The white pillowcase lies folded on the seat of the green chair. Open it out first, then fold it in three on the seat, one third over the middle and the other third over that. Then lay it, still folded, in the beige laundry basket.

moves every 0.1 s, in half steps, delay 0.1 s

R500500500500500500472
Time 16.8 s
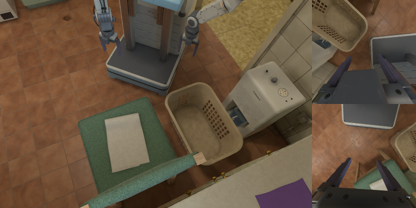C564 R449729436500600500594500465080e448592438 L555742451500600500406500535080e586616428

R498498482496502499500 L514512472497488496500
R494498454488508498500 L537528428493468493500
R490496429479512497500 L555542384487450490500
R486494413475514495500 L559546353483440490500
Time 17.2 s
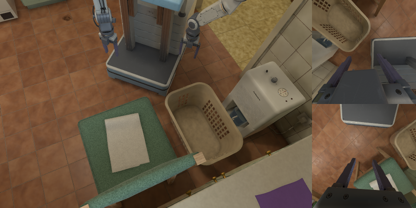C564 R448729432501600497593498464052e448591438 L558745446502600498404502527080e585616425

R486490409473512496500 L550540336479436493500
R483488405473510496500 L539532327477436495500
R485486407473504496500 L525524323476438499500
R487482407473496496500 L512516321474440501500
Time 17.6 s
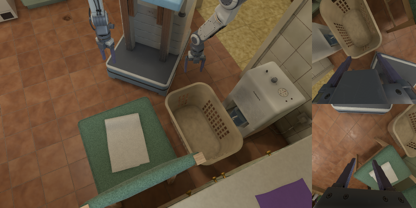C564 R446727419502599483591491459052e444591437 L566751421508599490400508494080e574617414

R488480409473488496500 L498508319475442505500
R489476407473484496500 L484500319473442508500
R490474409471482498500 L472494320473444510500
R490470409471480498500 L458488324474446514500
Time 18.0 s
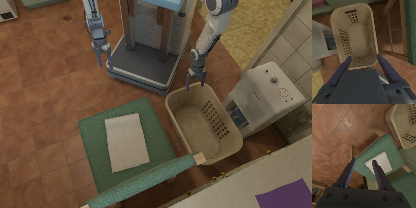C564 R444724404506595470592483465052e440591437 L566752393511597480407503463080e562617405

R490468411471480498500 L447482330474448516500
R488464413471478496500 L435476333474450518500
R488462413471478496500 L424470339474452520500
R488458415471478498500 L412464344477454523500
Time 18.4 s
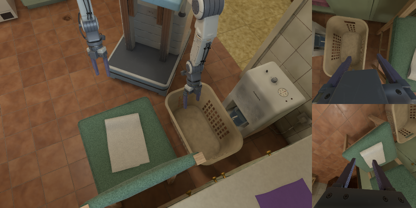C564 R443720391511590457595478478052e436591436 L558750367511595470421490439080e549617400

R489456417469478498500 L403460350477456525500
R489452419469478498500 L396456357477458527500
R485448421469476498500 L387454366478458529500
R486446423469476498500 L380450373480460529500
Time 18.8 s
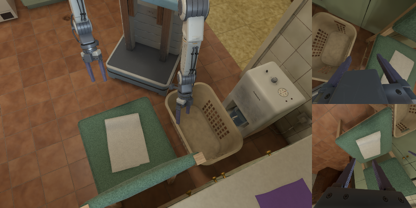C564 R441713378518582445596474494052e431591437 L544744344507592461440472425080e536617396

R484442427470474500500 L373446382482462531500
R483440432470472500500 L366444389482462533500
R481436434468470500500 L361440398484464534500
R480432438468468502500 L356438404485464536500
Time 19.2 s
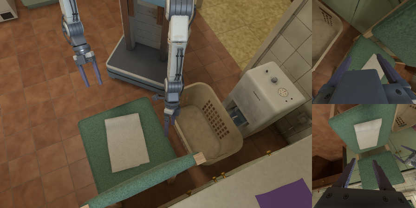C564 R439704366527572436596474512052e426591437 L525736326502588453462457418080e524618395

R476430445468466502500 L351434413487466538500
R473428451468464504500 L346432422489468538500
R470426460471462506500 L341430431491468538500
R467428468471460508500 L338428439493468537500
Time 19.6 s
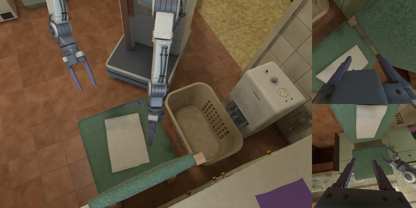C564 R435693358538561431592479533052e420591438 L503726313493584447487446417080e514618395

R463432481473458510500 L337426447493468539500
R458436491475456511500 L337424457495470541500
R452442504480456513500 L338424467496472543500
R446450515482454515500 L338422478498472543500
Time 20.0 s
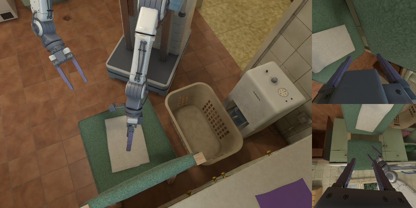C564 R430683354551554433583490555052e413591440 L478715304486580442512444418080e502619397

R452462521488462514500 L367436486499478534500
R468478516 L412458492499486522500
hold
hold
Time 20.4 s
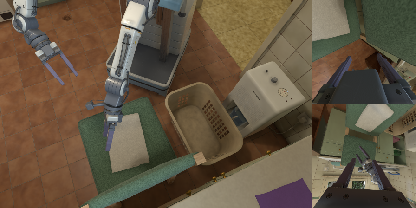C564 R423677357559553439572499570052e406591443 L459706302479577440531446421080e494619399

L496498501500500502500
hold
hold
hold
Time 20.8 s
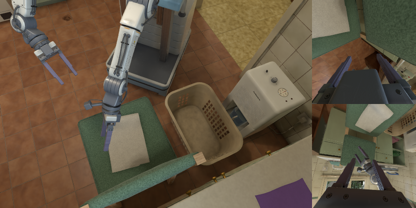C564 R422677357559553440571500570052e406591443 L458705302478577440532447421080e493619400

L500500500
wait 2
R500506500 L500506500
R500514500e500516500 L500514500e500514500
R500526500e500528500 L500526500e500526500
R500540500e500542502 L500540500e500540500
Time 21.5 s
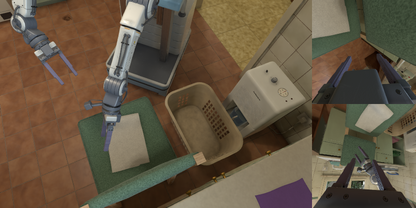C564 R423678357559553440571500570052e405591443 L458706302478577440531447421080e493620399

R500550500e500552500 L500550500e500550500
R500562500e498560498 L500562500e500560500
R500570500e497566496 L500570500e500566498
R500568500e497564496 L500566500e500564498
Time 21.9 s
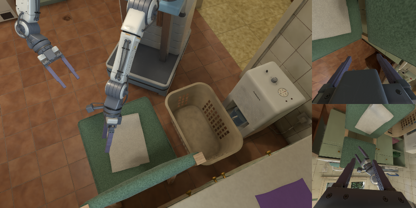C564 R423685357559553440571500570052e406598443 L458713302478577440531447421080e493627399

R500564500e498560498 L500562500e500560500
R500556500e500556500 L500554500e500554500
R500554500e500556500 L500556500e500556500
R500554500e500556502 L500554500e500554500
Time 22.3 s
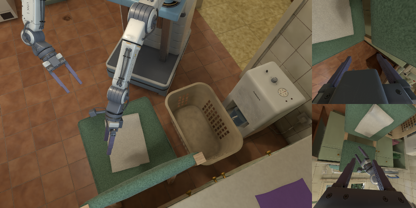C564 R423695357559553440571500570052e405608442 L458723302478577440531447421080e493636399

R500556500e500558500 L500556500e500558500
R500558500e500560500 L500558500e500558500
R500558500e500560500 L500558500e500558500
R500560500e500560500 L500560500e500560500
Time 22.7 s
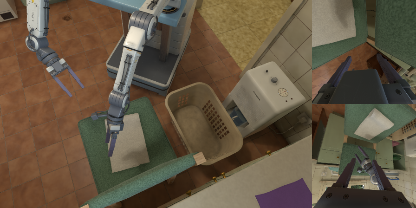C564 R423704357559553440571500570052e405617442 L458732302478577440531447421080e493645399

R500558500e500558500 L500558500e500558500
R500556500e500556500 L500556500e500556500
R500554500e500554500 L500554500e500554500
R500554500e500554500 L500554500e500554500
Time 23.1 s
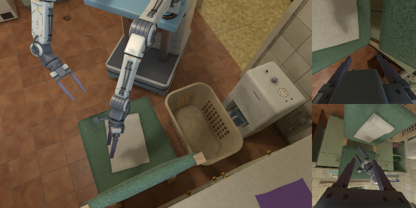C564 R422713357559553440571500570052e405626442 L458741302478577440531447421080e493654399

R500554500e500554500 L500554500e500554500
R500554500e500556500 L500554500e500554500
R500554500e500556500 L500554500e500556500
R500556502e500558500 L500556500e500556500
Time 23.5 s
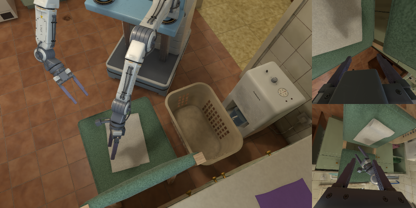C564 R422721357559553440571500570052e405634442 L458749302478577440531447421080e493663399

R500556502e500558500 L500556500e500558500
R500558502e500558500 L500558500e500558500
R500558500e500558500 L500558500e500558500
R500556500e500558500 L500556500e500556500
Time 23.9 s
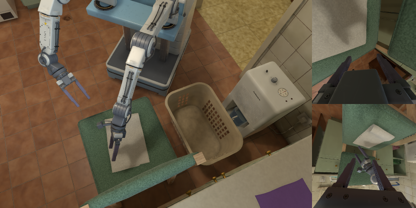C564 R423730357559553440571500570052e405643442 L458758302478577440531447421080e493671399

R500550500e500554502 L500550500e500552500
R500540500e503546504 L500540500e500544502
R500528500e501534504 L500528500
hold
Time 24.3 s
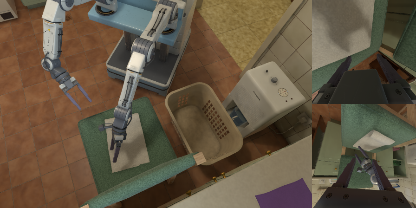C564 R422738357559553440571500570052e405651443 L458766302478577440531447421080e493680399

hold
hold
hold
hold
L504504501502500500500
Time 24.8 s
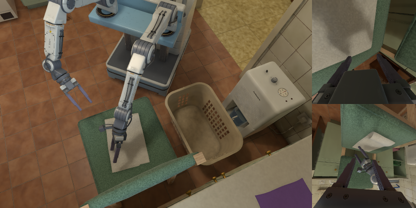C564 R422740357559553440571500570052e406654443 L458768302478577440531447421080e493682399

L510506503504500499500
L514508502506498497500
L514508502
L512508500504500497500
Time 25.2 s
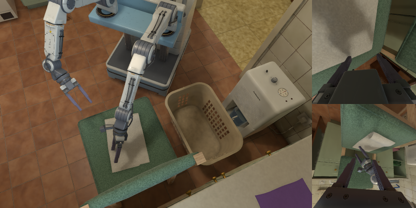C564 R422740357559553440571500570052e406654443 L459769302479578441531448420080e494682399

L508512501
L504514499
L502516500
L500516500
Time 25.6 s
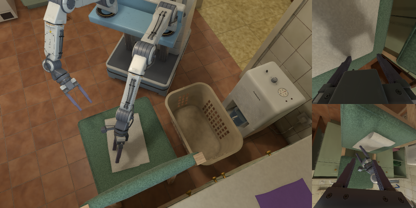C564 R422740357559553440571500570052e406654443 L460771302479579442531449420080e494683399

L500516500
L500516500
L500520502
L500500500
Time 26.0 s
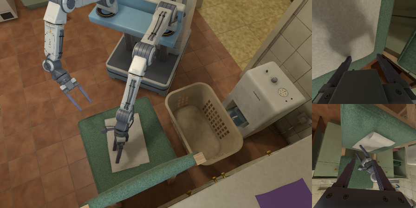C564 R423740357559553440571500570052e406654443 L460772302479579442531449420080e494685399

hold
hold
L500500500
hold
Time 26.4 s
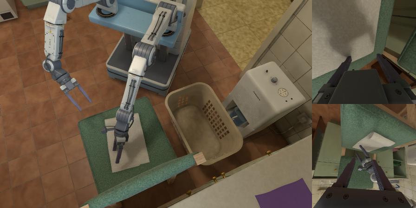C564 R422740357559553440571500570052e406654443 L460772302479579442531449419080e494685399

hold
L503504508502500498500
L507508521509502493500
L511514537516506486500
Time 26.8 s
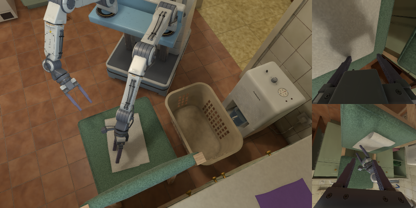C564 R422740357559553440571500570052e406654443 L460772302479579442531449419080e494684399

L513520549524510483500
L515526554526512482500
R500500500 L516530556528514482500
L516532560530514482500
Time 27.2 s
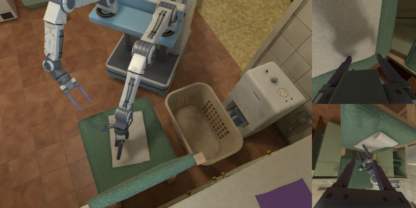C564 R422740357559553440571500570052e406654443 L462773308483586452523456413079e494682399

L517534566530516480500
L518536570530516480500
L518534572530518480500
L518534574532518482500
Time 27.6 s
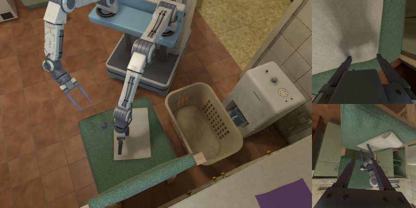C564 R422740357559553440571500570052e406654443 L464775317488593465513467407079e494681399

L518532574532520482500
L518530576530520484500
L518528576530520484500
L518524576528520486500
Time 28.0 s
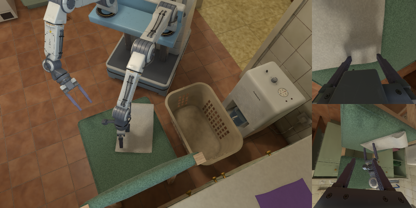C564 R422740357559553440571500570052e406654443 L466777327494598482501482402079e493681400

L518520574528522486500
L515516565525520489500
L510512545517514492500
hold
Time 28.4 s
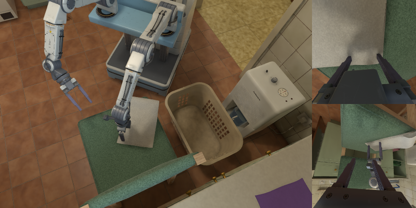C564 R422740357559553440571500570052e406654443 L469778337499600497490497401080e492680400

hold
L501506506502502500500
hold
hold
hold
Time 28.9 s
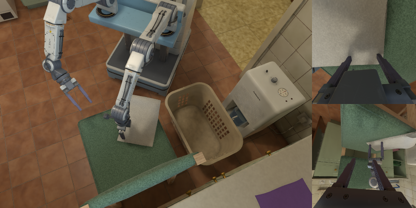C564 R422740357559553440571500570052e406654443 L469779339500600500488500401080e492681400

L500506502500500500490
hold
L500508502
hold
L500508500500500500490
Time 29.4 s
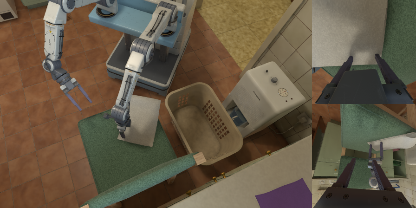C564 R422740357559553440571500570052e406654443 L469779340500600500488500401070e492680400

hold
L502508500500500500497
hold
L502508500500500500490
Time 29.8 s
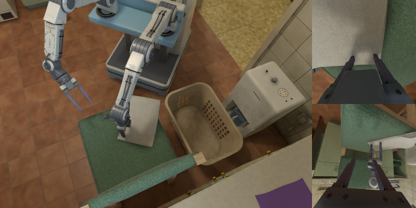C564 R422740357559553440571500570052e406654443 L469779340500600500488500401058e492681400

L500508500
hold
hold
L500500500
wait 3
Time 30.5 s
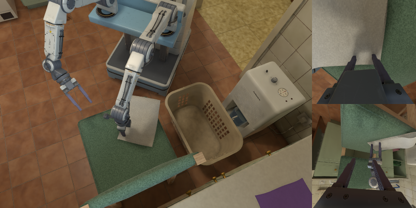C564 R422740357559553440571500570052e406654443 L469779340501600500488500401049e492681400

hold
L500494500
L500490500500500500531
L501488506500504500500
L500490514500508502500
L500496514
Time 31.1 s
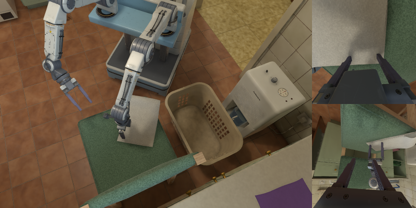C564 R422740357559553440571500570052e406654443 L469778340501600500487500401080e492680400

L499504510500506502500
L501510504
L500514502
L500512500
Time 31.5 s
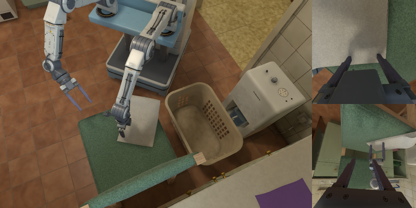C564 R422740357559553440571500570052e406654443 L469778342500600500484500401080e492677401

hold
hold
L500504500
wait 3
L500506500
L500508500
hold
L500508500500500500490
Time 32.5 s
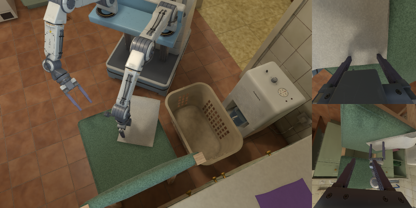C564 R422740357559553440571500570052e406654443 L469779342500600500484500401080e492678401

hold
hold
hold
L500508502500500500490
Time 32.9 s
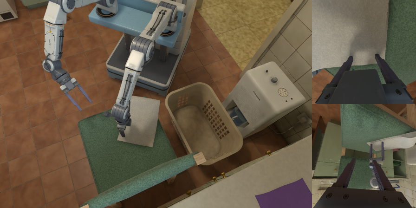C564 R422740357559553440571500570052e406654443 L469779341500600500484500401070e492678401

hold
L502510502500500500497
hold
L502508502500500500490
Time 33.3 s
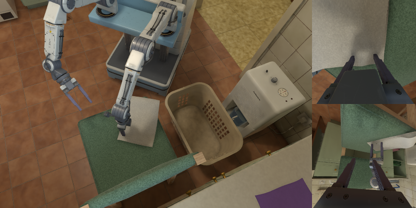C564 R422740357559553440571500570052e406654443 L469779341500600500484500401059e492678401

L500508502
hold
hold
L500510502500500500490
hold
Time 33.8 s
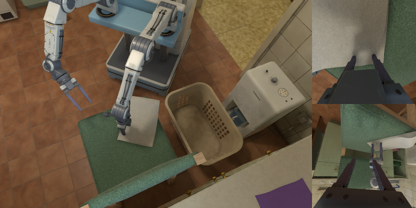C564 R422740357559553440571500570052e406654443 L469779341500600500484500401050e492678401

hold
L503508504
L501508504502500500490
hold
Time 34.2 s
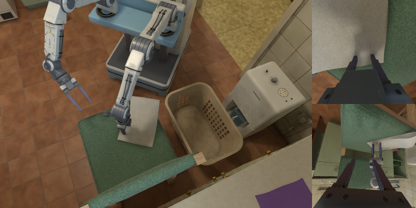C564 R422740357559553440571500570052e406654443 L469779341500600499484499401033e492678401

L499508504502500500496
L501510504
L501510504500500500490
hold
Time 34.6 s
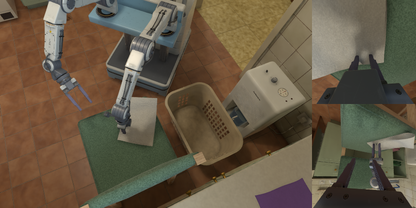C564 R422740357559553440571500570052e406654443 L469779341500600499483499401022e492678401

L503510504502500500497
hold
L501508504502500500490
hold
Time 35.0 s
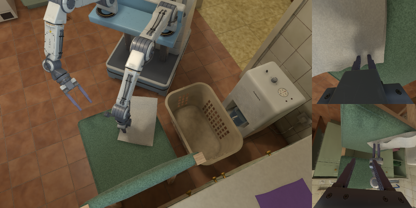C564 R422740357559553440571500570052e406654443 L469779341500600499483499401011e492678401

hold
L501510504
L501510504502500500495
L501510504502500500495
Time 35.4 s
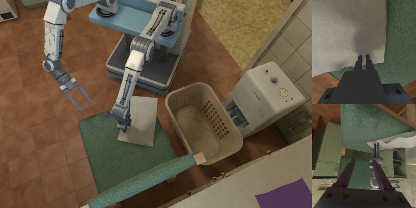C564 R422740357559553440571500570052e406654443 L469779341500600499483499401002e492678401

hold
hold
hold
hold
hold
hold
hold
hold
hold
L503512506
hold
L503510506
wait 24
L501512506
hold
hold
L503510506
hold
hold
hold
hold
hold
hold
hold
hold
hold
hold
L501512504508496497516
L501512506512494496536
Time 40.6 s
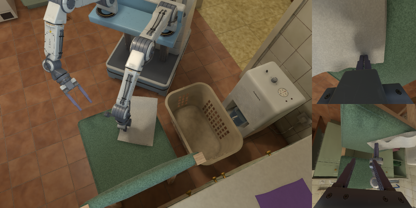C564 R422740357559553440571500570052e406654443 L469779341499600499483499401001e492678401

L501512506512494496500
L503510504
hold
L502512502504498499519
